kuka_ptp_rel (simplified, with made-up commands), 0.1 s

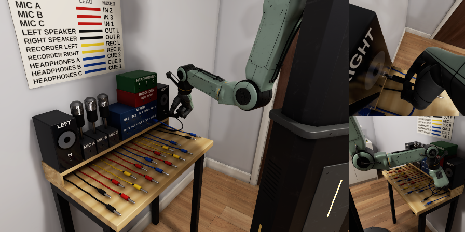R joints -21 5 93 -7 -81 87, 549 186 84, 2 53 -84, 49 -74 -46, 0, tips 21 45 129, 25 65 131, 8 54 77, -14 52 68. Torso joints 789. Base. Camera -464 469 539, 88 -25 -39, -27 -96 2

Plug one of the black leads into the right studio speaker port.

PTP_REL {A1 -0.38, A2 -0.06, A3 -0.13, A4 -0.52, A5 0.75, A6 0.67}
